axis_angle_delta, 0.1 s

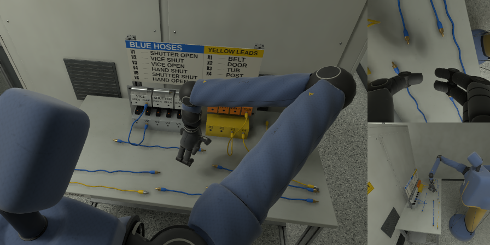R 651 -197 105, 1 -1 -100, -91 42 -1, 23, tips 0 -23 159, 15 21 160, -15 22 160. Base. Camera -105 -270 1073, 70 10 -71, 14 -99 0

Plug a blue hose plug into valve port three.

position: -4.7 4.6 -1.7; rotation: 0.02 0.04 1.00 13.0; gripper: 2.2; thumb: 0.0 0.0 0.1; index: 0.0 0.0 0.0; middle: 0.0 0.1 0.0
base: 0.0 0.0 0.0
